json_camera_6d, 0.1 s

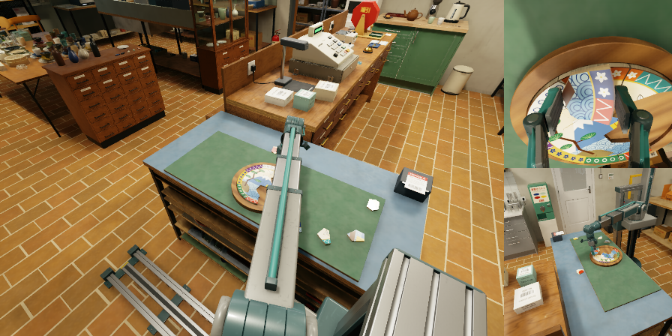R 142 7 1074, -12 79 61, 36 60 -71, 56. Base. Camera 1601, 0 -74 -68
{"arm": {"position": [0.142, 0.007, 1.074], "rotation": [0.926, -0.129, 0.355, 0.357, 0.604, -0.712], "gripper": 0.056}, "base": [0.000, 0.000, 0.000]}

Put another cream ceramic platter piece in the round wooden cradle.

{"arm": {"position": [0.106, 0.054, 1.022], "rotation": [0.977, -0.069, 0.201, 0.197, 0.650, -0.734], "gripper": 0.050}, "base": [0.000, 0.000, 0.000]}
